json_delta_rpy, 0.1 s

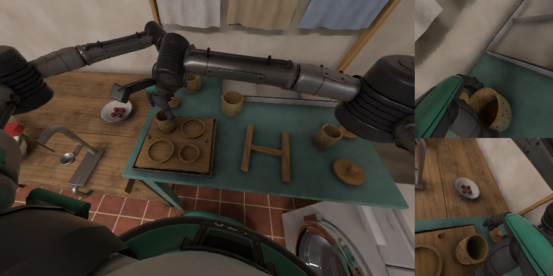R 385 235 101, 0 0 -100, 58 82 0, 96, tips 15 -10 124, 24 103 125, 7 103 126, -10 40 66, -21 39 60. L 630 232 51, 0 0 -100, -97 26 0, 69, tips 15 -4 124, 24 -88 125, 6 -87 125, -10 -43 55, -22 -41 51. Base. Head 14 52. Camera 110 19 433, 53 15 -83, 25 -97 -2

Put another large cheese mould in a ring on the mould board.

{"right": {"position": {"x": 7.4, "y": -9.2, "z": 4.4}, "rotation": {"roll": 0.1, "pitch": 0.0, "yaw": 0.6}}, "left": {"position": {"x": -0.8, "y": -0.5, "z": 4.0}, "rotation": {"roll": 0.0, "pitch": 0.0, "yaw": -0.2}, "grip": 0.56}}
